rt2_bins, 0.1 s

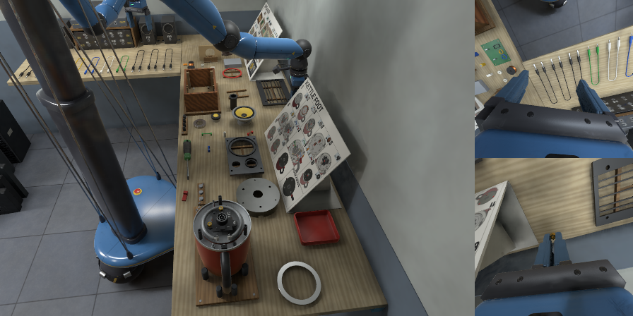R 516 -539 117, 0 0 -100, 86 51 0, 9. L 521 309 260, 0 0 -100, -16 99 0, 94. Base. Camera -538 -891 841, 61 37 -70, 51 -86 0

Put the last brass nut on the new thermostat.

0 128 128 130 128 128 128 255 128 128 130 128 128 128 0 128 128 128
